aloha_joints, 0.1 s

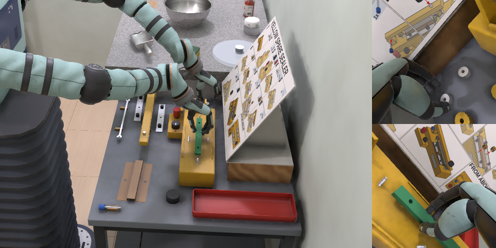R joints 79 8 -87 49 66 -70 94, 598 31 889, -1 -8 -100, 100 -3 -1, 13, tips 13 26 104, 19 51 105, 3 52 105. L joints 67 45 -93 58 67 -31 61, 626 288 830, 0 0 -100, -100 2 0, 26, tips 13 -20 104, 18 -59 105, 3 -58 105. Torso joints 321. Base. Camera 567 -1117 1769, -1 80 -60, 100 4 4
[1.172, 0.785, -1.632, 1.010, 1.176, -0.535, 1.057, 0.32, 0.013, -0.020, 0.104, 0.018, -0.059, 0.105, 0.003, -0.058, 0.105, 1.386, 0.137, -1.520, 0.855, 1.148, -1.223, 1.645, 0.16, 0.013, 0.026, 0.104, 0.019, 0.051, 0.105, 0.003, 0.052, 0.105, 0.321, 0.000, 0.000, 0.000]

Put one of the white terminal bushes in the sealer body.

[1.166, 0.780, -1.632, 0.999, 1.176, -0.526, 1.050, 0.32, 0.013, -0.020, 0.104, 0.018, -0.058, 0.106, 0.003, -0.058, 0.105, 1.385, 0.136, -1.520, 0.853, 1.147, -1.222, 1.645, 0.00, 0.015, 0.042, 0.099, 0.017, 0.040, 0.102, 0.003, 0.046, 0.103, 0.321, 0.000, 0.000, 0.000]
